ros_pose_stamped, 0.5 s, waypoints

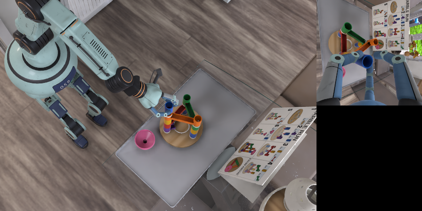R 588 103 1074, 60 38 -71, 77 -54 35, 30, tips 0 -25 146, 17 10 145, -21 13 147. Camera 863 -337 2277, -24 31 -92, 79 61 1
pose: {position: {x: 0.5880, y: 0.1034, z: 1.0741}, orientation: {x: -0.788, y: -0.482, z: -0.383, w: 0.009}}
gripper: {position: 0.0303}
thumb: {thumb_x: 0.0000, thumb_y: -0.0246, thumb_z: 0.1461}
index: {index_x: 0.0174, index_y: 0.0100, index_z: 0.1446}
middle: {middle_x: -0.0208, middle_y: 0.0134, middle_z: 0.1465}

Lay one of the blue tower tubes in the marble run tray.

pose: {position: {x: 0.6218, y: 0.0917, z: 1.0675}, orientation: {x: -0.788, y: -0.482, z: -0.383, w: 0.009}}
gripper: {position: 0.0155}
thumb: {thumb_x: 0.0000, thumb_y: -0.0210, thumb_z: 0.1446}
index: {index_x: 0.0164, index_y: 0.0098, index_z: 0.1444}
middle: {middle_x: -0.0179, middle_y: 0.0074, middle_z: 0.1445}
